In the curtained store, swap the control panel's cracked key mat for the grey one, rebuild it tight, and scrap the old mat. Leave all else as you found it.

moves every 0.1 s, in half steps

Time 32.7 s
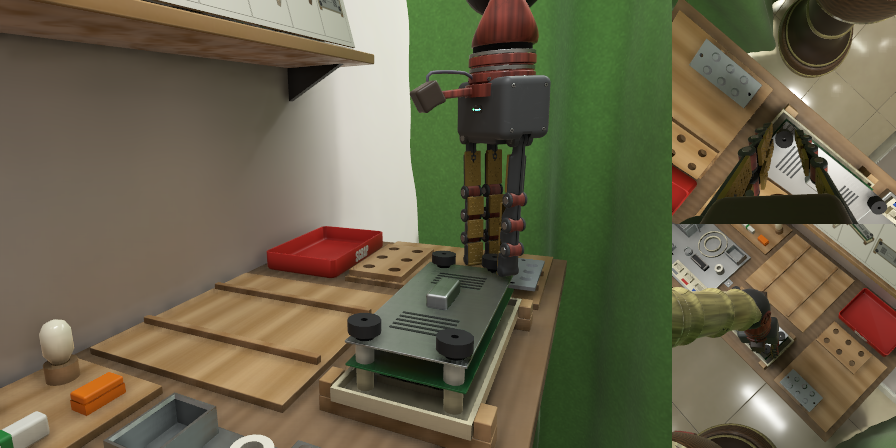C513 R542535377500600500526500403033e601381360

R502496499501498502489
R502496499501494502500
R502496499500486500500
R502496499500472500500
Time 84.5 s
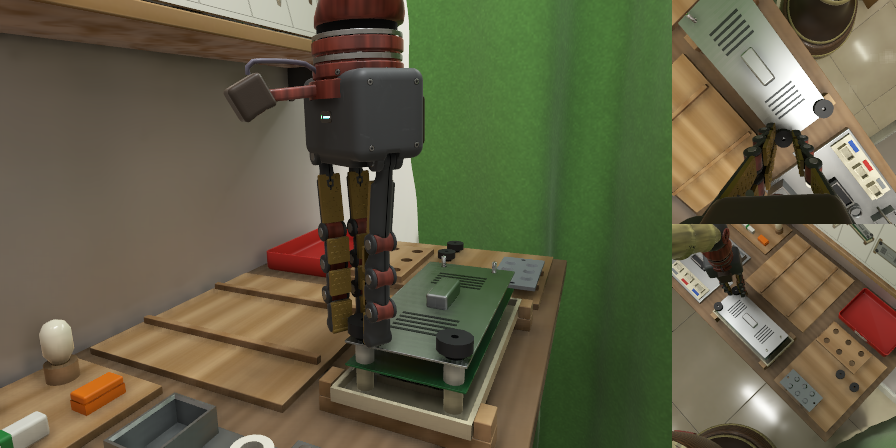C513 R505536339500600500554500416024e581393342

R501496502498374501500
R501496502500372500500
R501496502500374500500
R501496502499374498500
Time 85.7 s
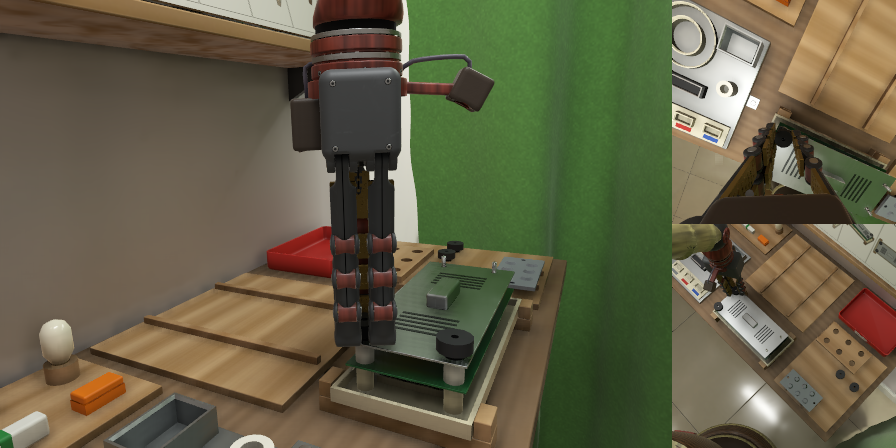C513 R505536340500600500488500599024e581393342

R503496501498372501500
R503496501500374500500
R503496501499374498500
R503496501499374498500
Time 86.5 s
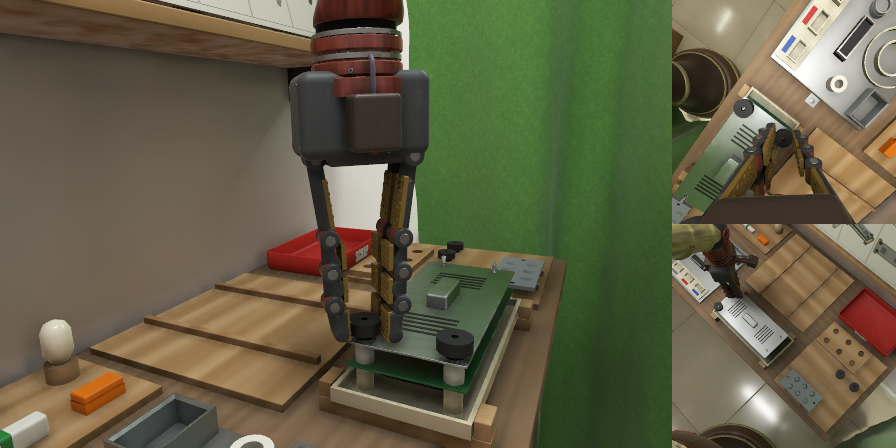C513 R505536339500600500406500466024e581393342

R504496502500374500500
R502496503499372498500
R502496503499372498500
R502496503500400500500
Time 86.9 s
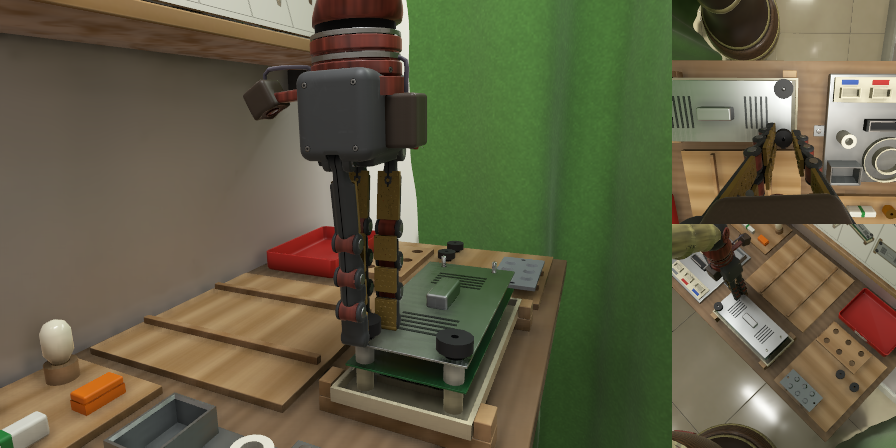C513 R505536339500600500458500409024e581393342

R502496503498448501500
hold
hold
hold
R502496503500502500514
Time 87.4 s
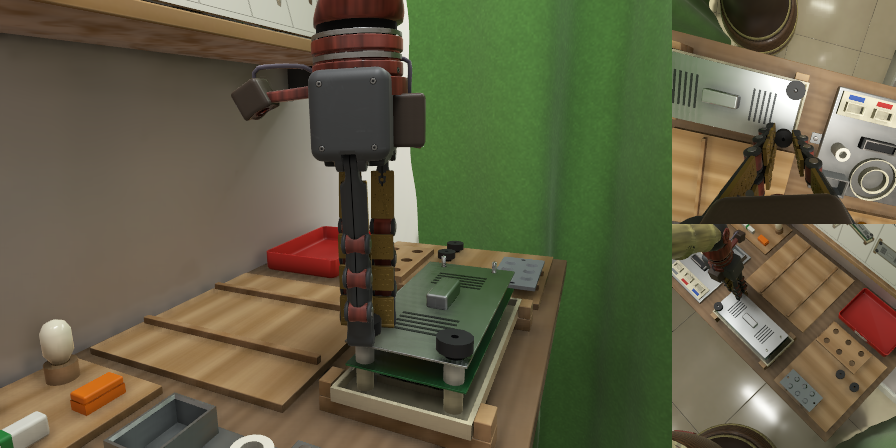C513 R505536339500600500480500402024e581393342

R502496503500504500509
R502496503500514500500
R502496503500530500500
R502496503500568500500
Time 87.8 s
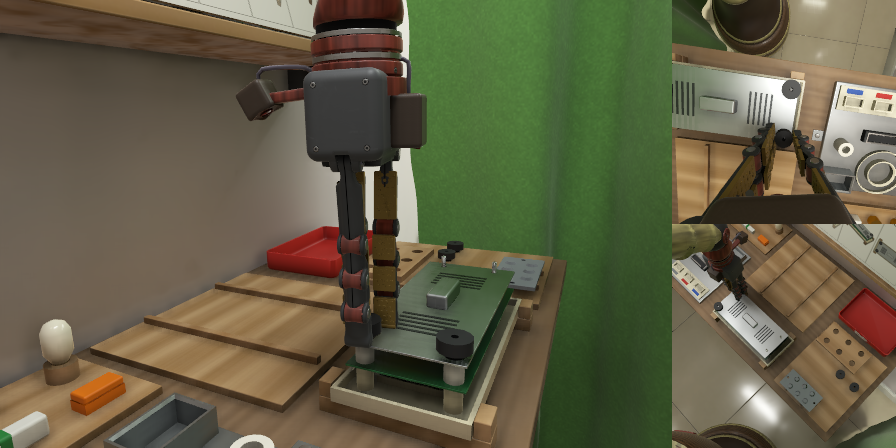C513 R505536339500600500466500406029e581393342

R501496502501604502500
R500498500501624502500
R502498499502626499500
R503496501502626499500
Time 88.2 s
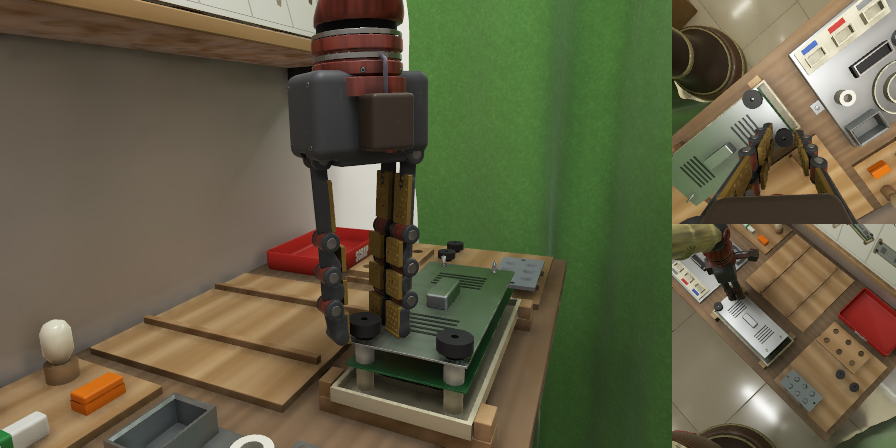C513 R505536339500600500407500464033e581393342

R503496501500626500500
R503496501501628502500
R503496501501628502500
R500496500500626500500
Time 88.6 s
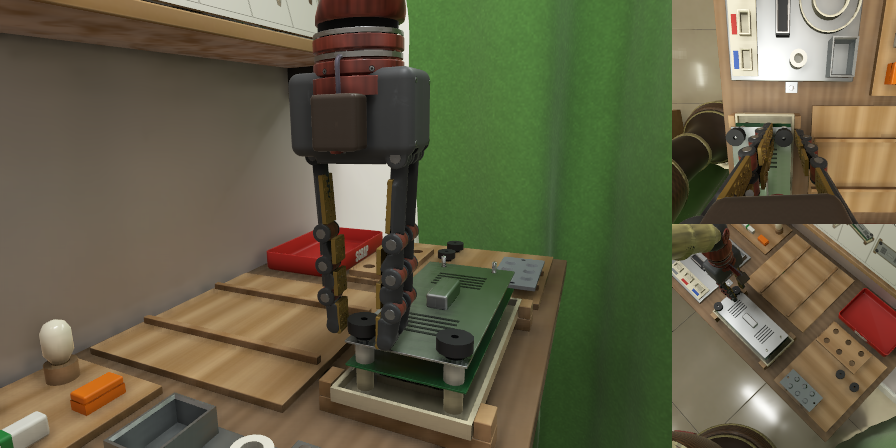C513 R505535339499600500414499551033e581393342

R501498502500626500500
R501498502500626500500
R503498501500626500500
R503496501500626500500
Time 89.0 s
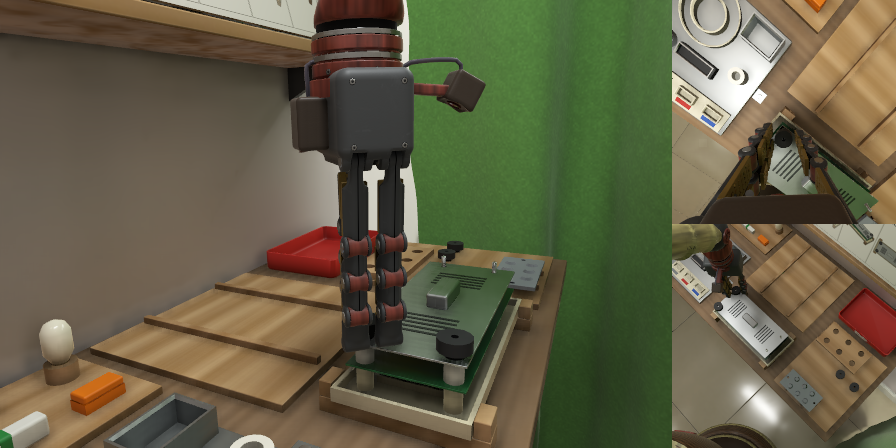C513 R505536339500600500475500597033e581393342

R503496501502626499500
R503496501502626499500
R502496499500628500500
R503496501501628502500
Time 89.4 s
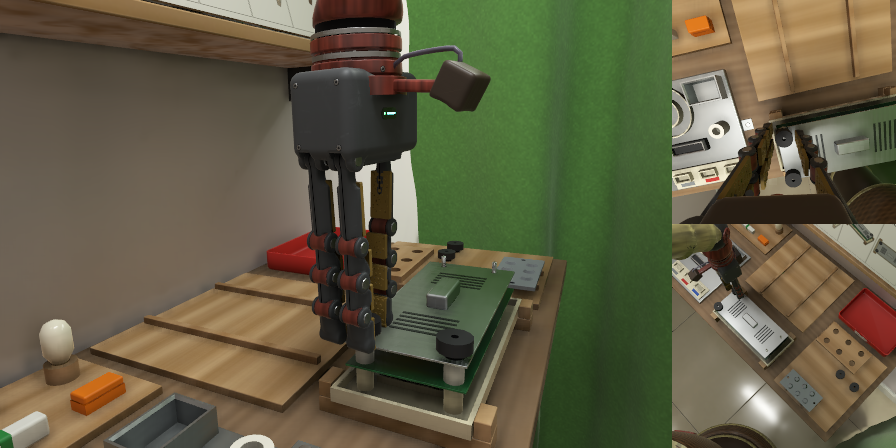C513 R505535339500600500569500572033e581393342

R503496501501626502500
R503498501500626500500
R500498500500626500500
R501498502500626500500
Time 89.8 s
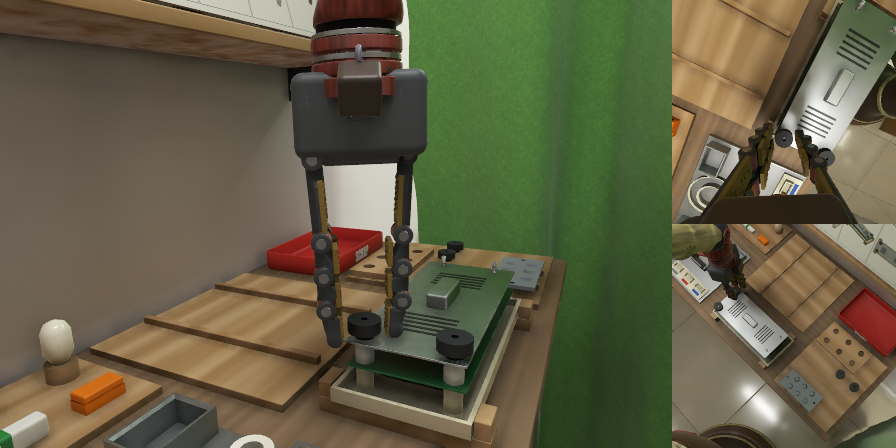C513 R505536339500600500600500503033e581393342

R503496501501618502500
R503496501501578502500
hold
hold
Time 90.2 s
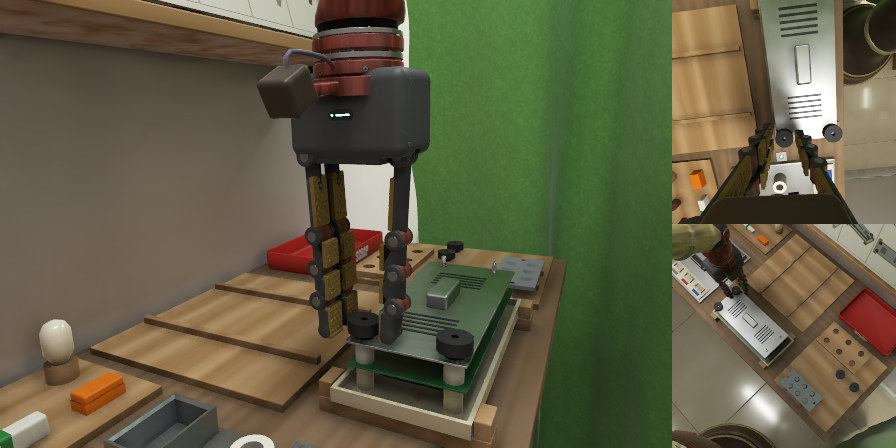C513 R505535339499600500586501449033e581393342

hold
R503496501500498500489
R503496501500496500500
R503496501500488500500
R503498501500472500500
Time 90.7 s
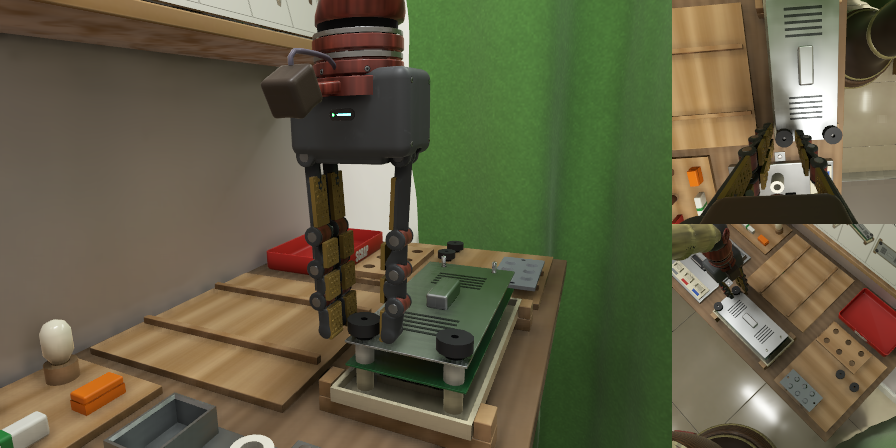C513 R505535339500600500589501454032e581393342

R503498501500434500500
R503496501499398498500
R501496502499378498500
R501496502498374501500
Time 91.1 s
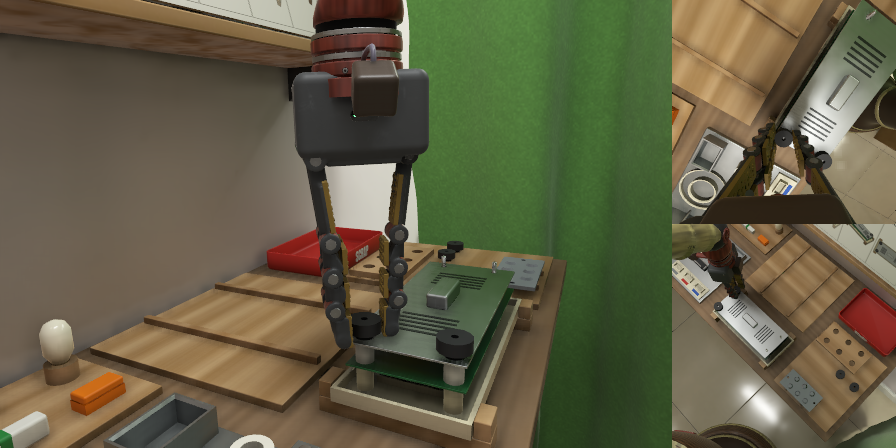C513 R505536339500600500597500523025e581393342

R501496502498372501500
R501496502500372500500
R500496500500374500500
R500496500500374500500
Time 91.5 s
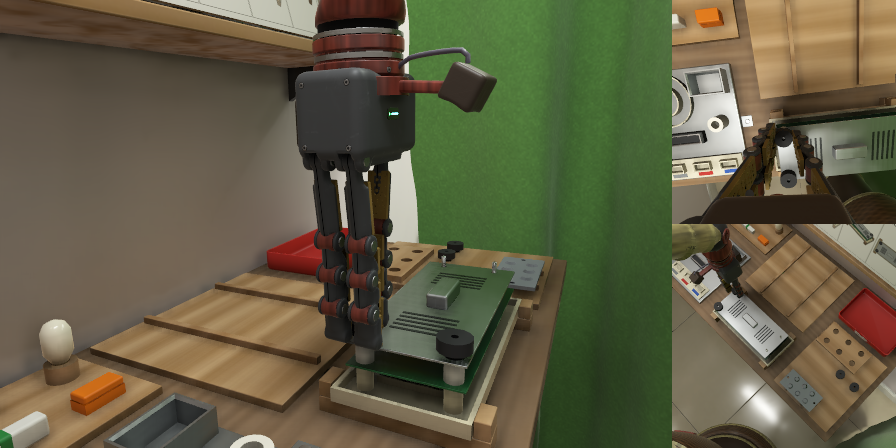C513 R505536339500600500542500591024e581393342

R500496500500374500500
R500496500499372498500
R500496500499374498500
R503496501498374501500
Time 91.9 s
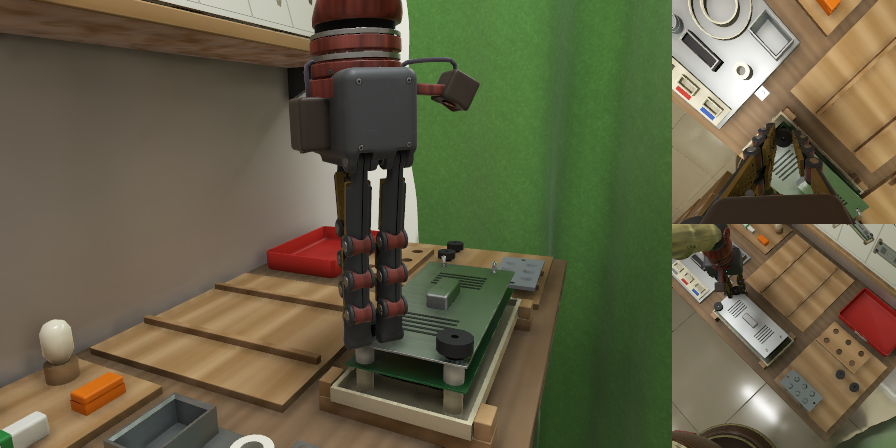C513 R505536339500600500456500590024e581393342

R503496501498374501500
R503496501500372500500
R503496501500372500500
R503496501500374500500
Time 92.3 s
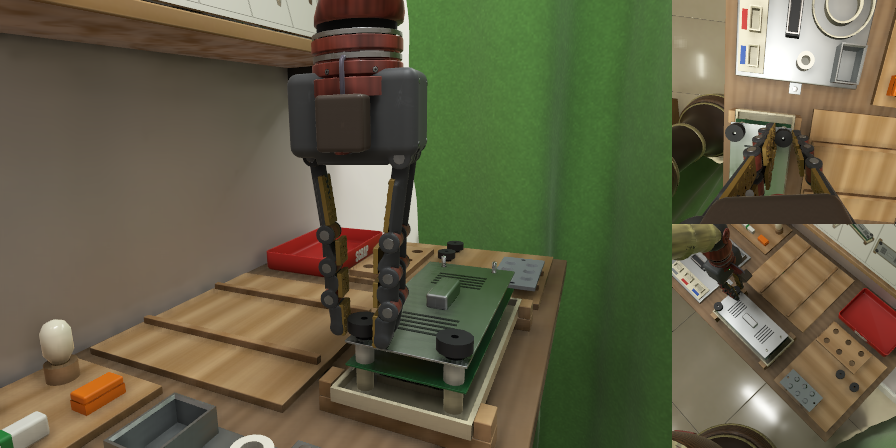C513 R505535339499600500402499521024e581393342

R503496501499374498500
R503496501499374498500
R503496501500374500500
R503496501500372500500
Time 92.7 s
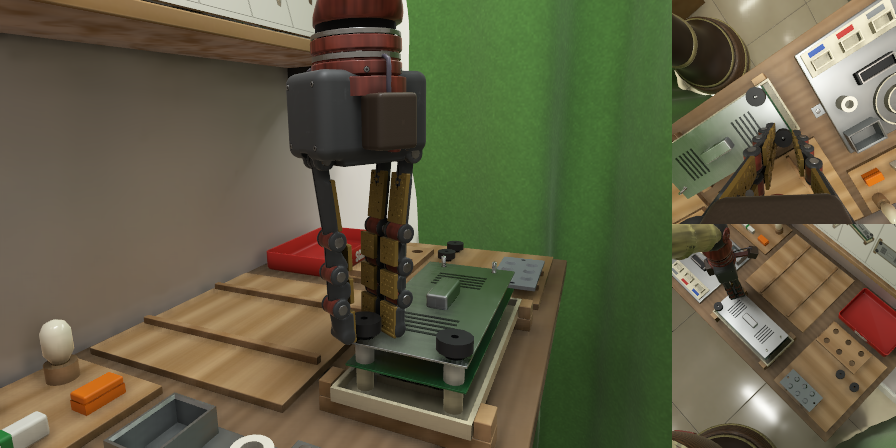C513 R505535339500600500423500437024e581393342

R503496501500372500500
R504496502498382501500
R504496502498424501500
R502496503500468500500
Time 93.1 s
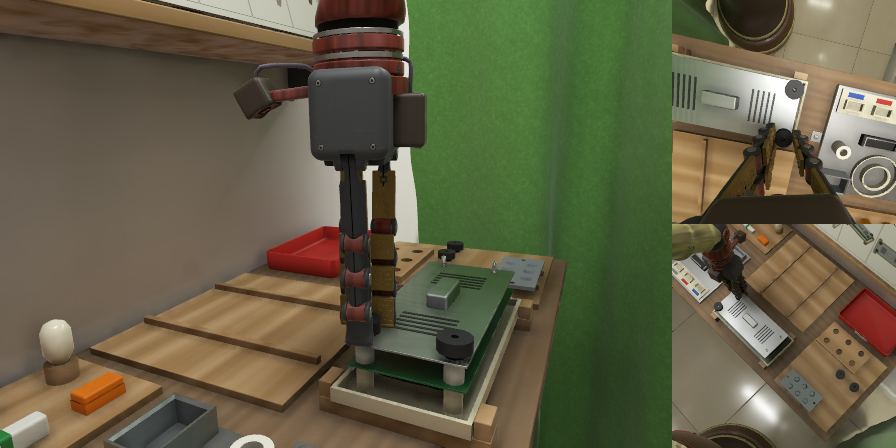C513 R505535339499600500479500402024e581393342

hold
hold
R502496503500504500508
R502496503500506500500
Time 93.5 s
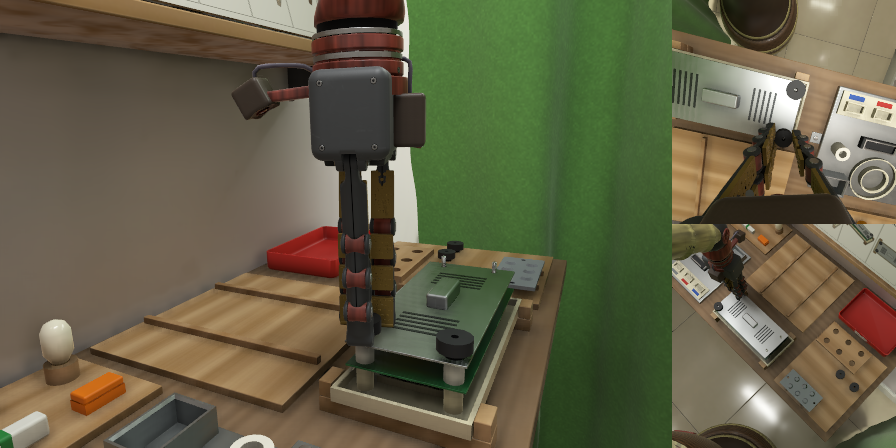C513 R505535339500600500480500402024e581393342

R502496503500514500500
R502496503500530500500
R501496502500568500500
R502496499500604500500
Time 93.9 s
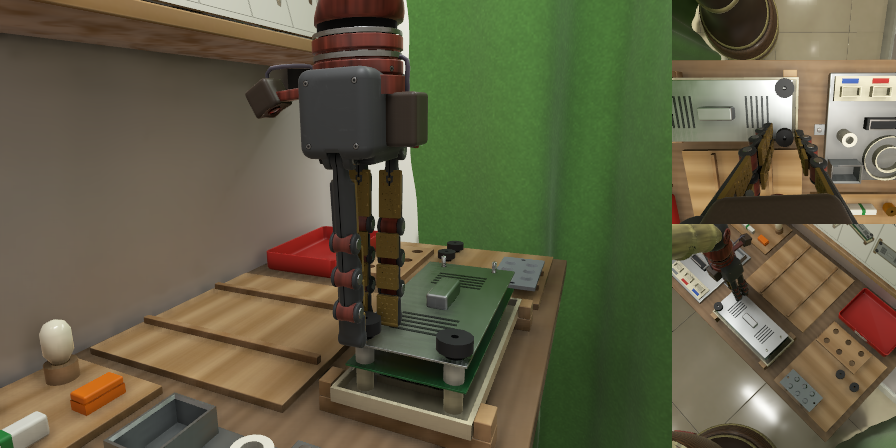C513 R505535340500600500458500409032e581393342

R502496499502622499500
R503496501502626499500
R503498501501626502500
R503498501501626502500
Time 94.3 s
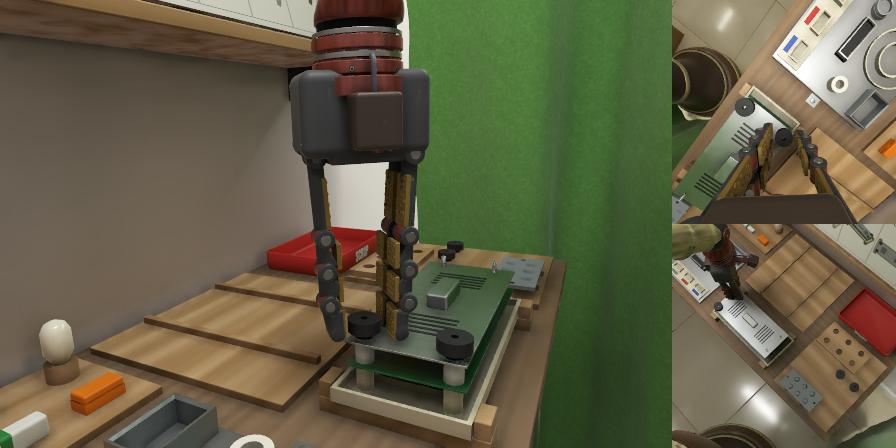C513 R505535339499600500401499486032e581393342

R503496501500626500500
R501496502500628500500
R501496502500628500500
R502496499502626499500
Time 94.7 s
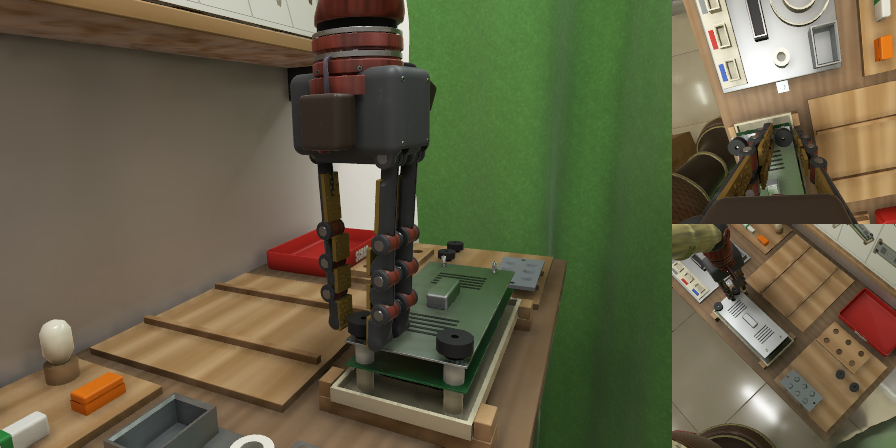C513 R505535340500600500427500569032e581393342

R502496499502626499500
R503496501500626500500
R501496502501626502500
R501496502501626502500
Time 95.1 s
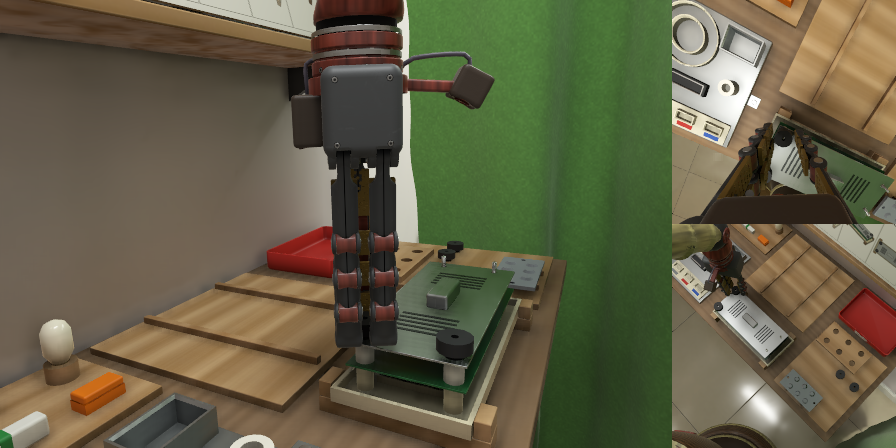C513 R505535339500600500508500600032e581393342

R503498501500626500500
R503498501500626500500
R503498501500628500500
R502496499500628500500
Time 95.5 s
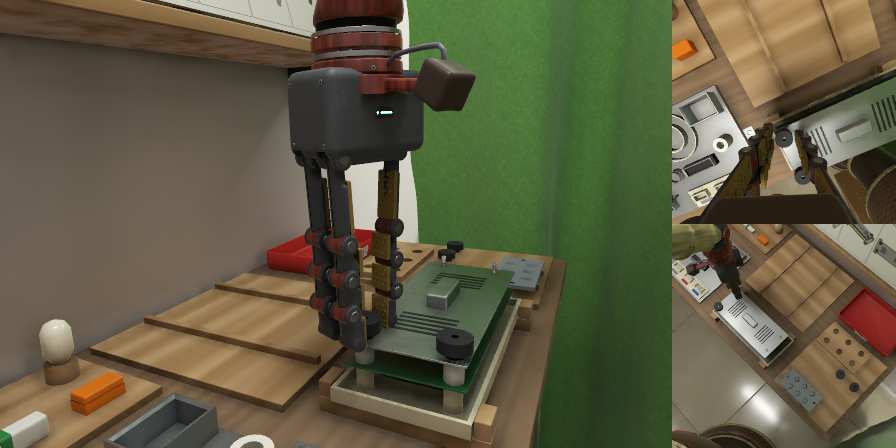C513 R505535339500600500583500555032e581393342

R503496501500626500500
R503496501500626500500
R503496501503626501500
R501496502503618501500
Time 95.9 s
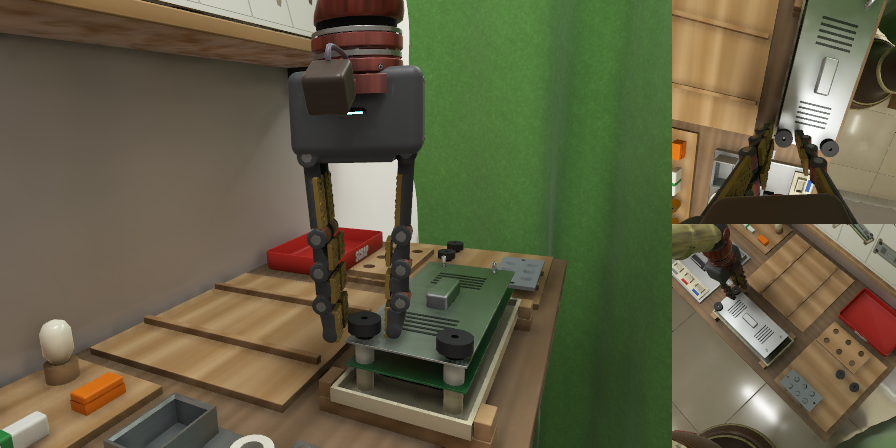C513 R505535339500600500595500470032e581393342

R500496500500576500500
R503498501498532501500
hold
hold
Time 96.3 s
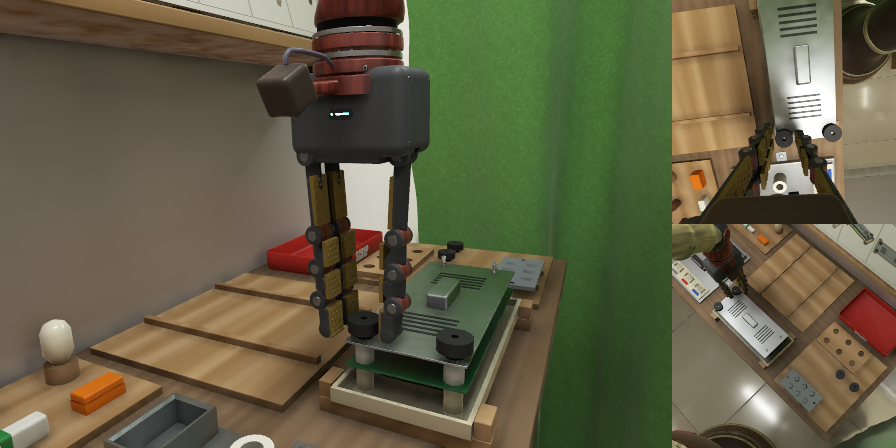C513 R505535339500600500585500448032e581393342

R502496499500498500489
R500496500500494500500
R501496502500486500500
R503498501500472500500
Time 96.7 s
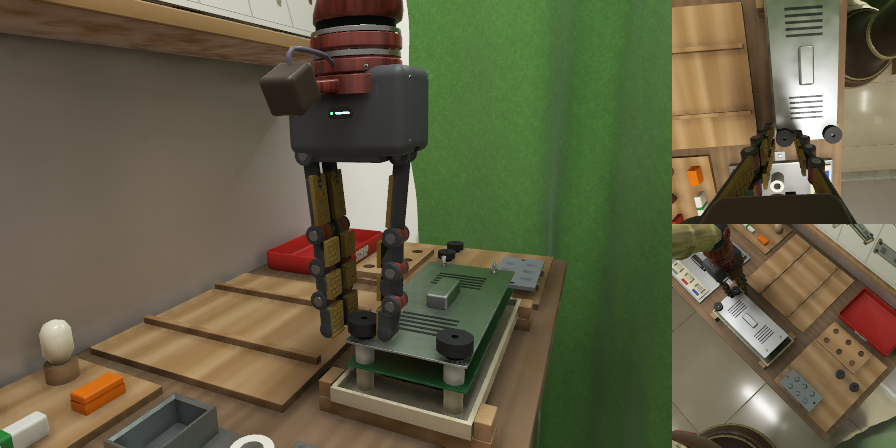C513 R505535339500600500589500454026e581393342

R503498501500434500500
R501496502500398500500
R503496501500378500500
R503496501500374500500
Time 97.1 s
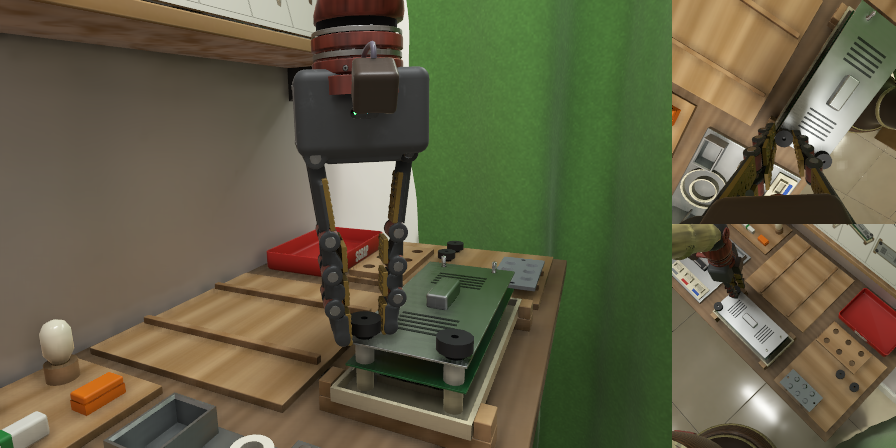C513 R505535339500600500597500523024e581393342

R503498501498372501500
R503498501497372499500
R503498501499374498500
R503498501500374500500
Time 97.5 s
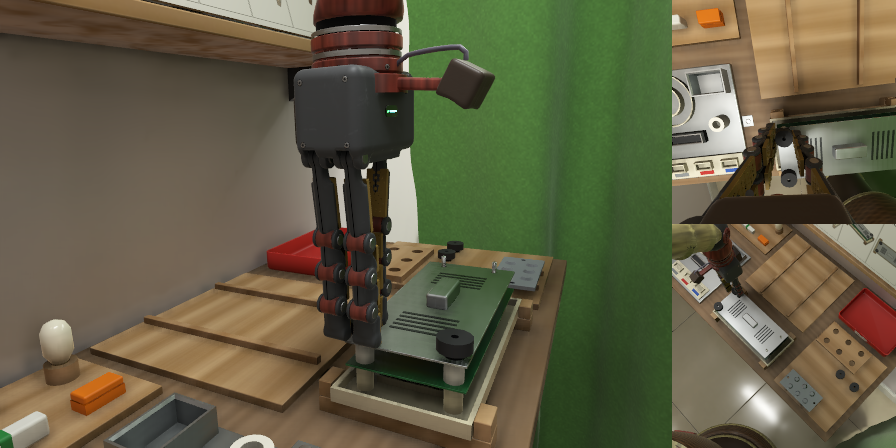C513 R505535339500600500542500591024e581393342

R503498501500374500500
R503498501500374500500
R503498501500374500500
R503498501499372498500
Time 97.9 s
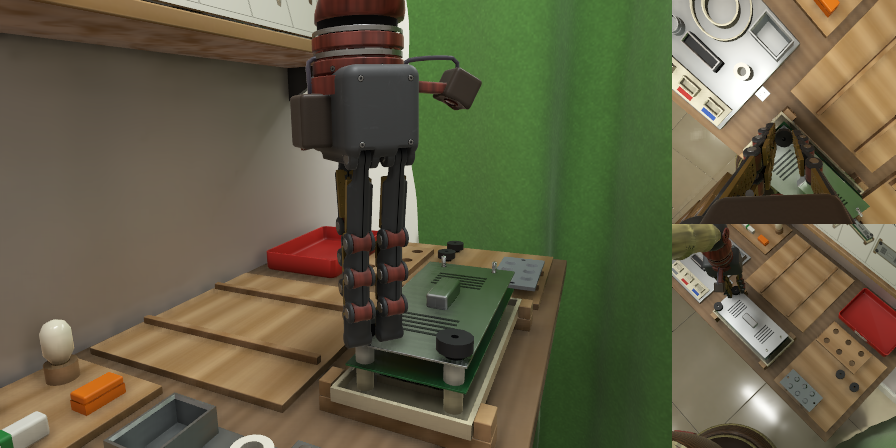C513 R505535339500600500456500590024e581393342

R501498502499372498500
R501498502499374498500
R501498502498374501500
R501498502498374501500
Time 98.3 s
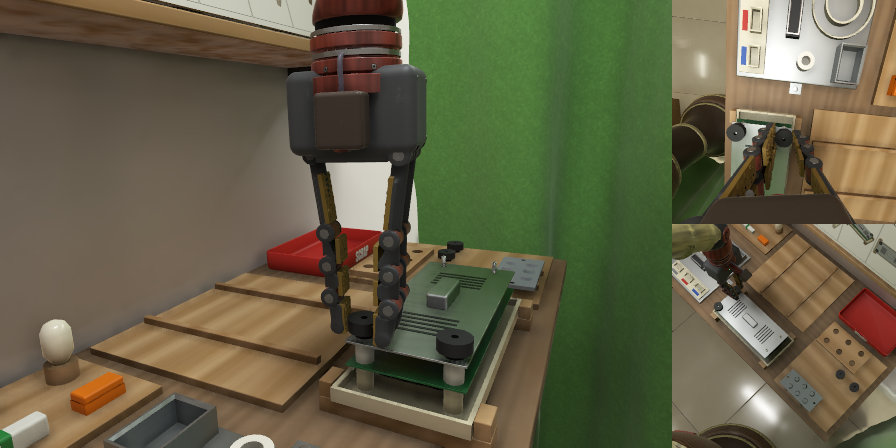C513 R505535339500600500402500521024e581393342

R501498502498374501500
R501498502500372500500
R501498502500372500500
R501498502500374500500
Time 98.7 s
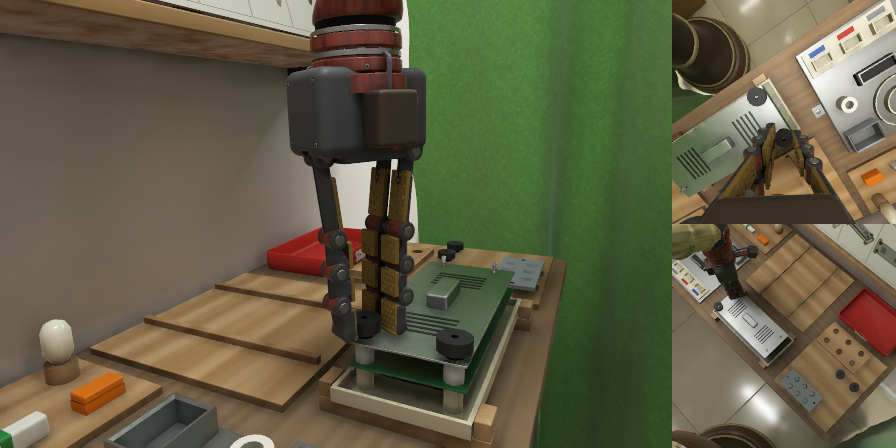C513 R505535339500600500423500436024e581393342

R501498502498374501500
R501498502498382501500
R501498502498422501500
hold
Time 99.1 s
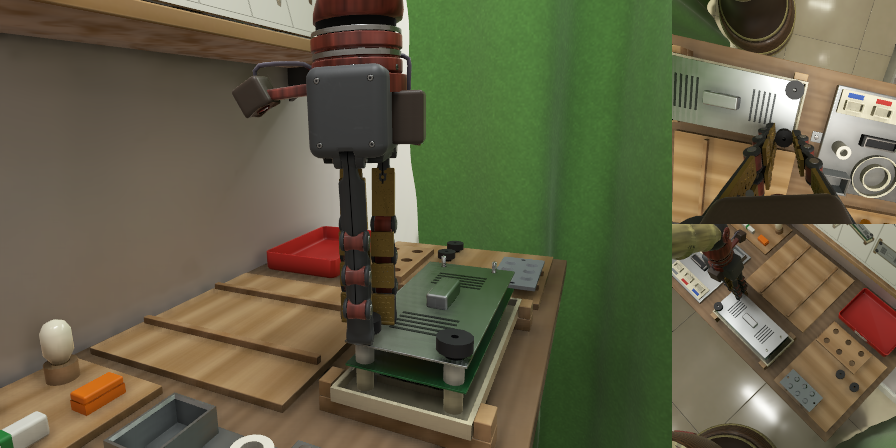C513 R505535339500600500480500402024e581393342

hold
hold
R501498502500500500514
R501498502500504500508
R501498502500512500500
